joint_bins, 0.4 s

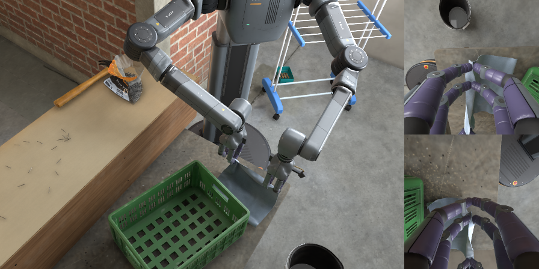R joints 84 56 -110 104 -100 67 98, 505 -190 98, -1 0 -100, -67 74 0, 0, tips 22 -5 177, 22 8 177, -22 9 178, -22 -9 178. L joints 69 12 -85 56 -108 76 -2, 672 -53 89, 3 -4 -100, 67 -74 5, 0, tips 22 11 175, 22 -8 174, -22 -7 174, -22 7 174. Torso joints 763. Camera 1405 -593 1354, -62 19 -76, 22 97 7

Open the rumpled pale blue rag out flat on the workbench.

114 108 118 128 110 113 157 0 128 128 128 128 128 128 128 128 128 128 128 128 116 146 120 146 124 120 133 0 128 128 128 128 128 128 128 128 128 128 128 128 127
